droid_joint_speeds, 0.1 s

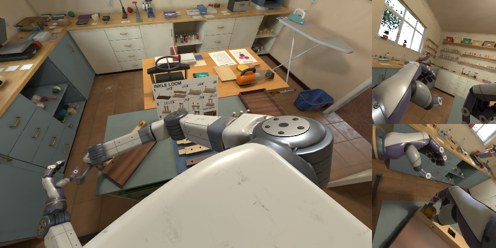R joints 53 -3 -86 68 25 -52 51, 527 189 956, 1 5 -100, 82 57 3, 4, tips 3 34 125, 26 61 126, 7 45 69, -10 42 62, -22 41 55. L joints -1 10 15 78 -56 35 116, 581 290 1007, 68 -67 -31, -70 -46 -55, 46, tips 15 -16 124, 20 -77 125, 4 -77 125, -13 -78 121, -28 -80 109. Torso joints 911. Base. Camera 107 -43 1611, 45 -34 -83, -61 -79 0

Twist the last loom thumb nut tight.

[0.00, 0.01, 0.00, 0.02, -0.01, -0.01, 0.01, 1.00, 0.013, 0.002, -0.006, -0.012, 0.006, -0.002, 0.000, 0.000, 0.000, 0.000, 0.000, 0.000, 0.000, 0.000, 0.000, -0.01, 0.00, 0.00, 0.02, 0.00, 0.00, 0.00, 0.52, 0.000, 0.000, 0.000, 0.000, 0.000, 0.000, 0.000, 0.000, 0.000, 0.000, 0.000, 0.000, 0.000, 0.000, 0.000, 0.000, 0.000, 0.000, 0.00]
